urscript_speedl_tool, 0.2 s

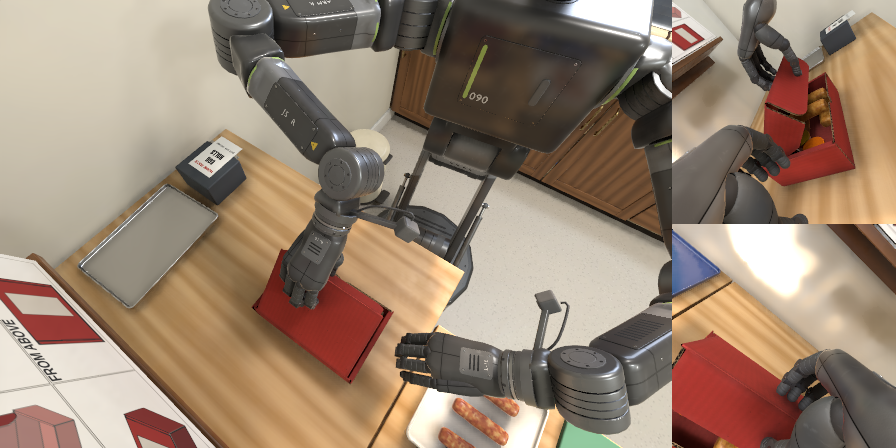R -30 527 165, -1 100 0, -57 -1 -82, 45, tips 15 16 125, 21 75 125, 4 77 126, -13 73 122, -27 72 109. L 144 567 59, -25 96 7, 93 26 -24, 50, tips 15 -15 124, 21 -80 125, 4 -80 125, -12 -80 122, -27 -82 109. Base. Camera 1539, -1 88 48, 100 1 0

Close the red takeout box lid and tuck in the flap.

speedl(in_tool([0.001, -0.040, 0.058, -0.53, 0.00, -0.01]), a=5) # right
rq_move(175) # right
set_thumb([0.000, 0.000, 0.000]) # right
set_index([0.000, 0.000, 0.000]) # right
set_middle([0.000, 0.000, 0.000]) # right
set_ring([0.000, 0.000, 0.000]) # right
set_little([0.000, 0.000, 0.000]) # right
speedl(in_tool([-0.001, 0.002, 0.000, 0.00, 0.00, 0.00]), a=5) # left
rq_move(122) # left
set_thumb([0.000, 0.000, 0.000]) # left
set_index([0.000, 0.000, 0.000]) # left
set_middle([0.000, 0.000, 0.000]) # left
set_ring([0.000, 0.000, 0.000]) # left
set_little([0.000, 0.000, 0.000]) # left
set_base([0.000, 0.000, 0.00])
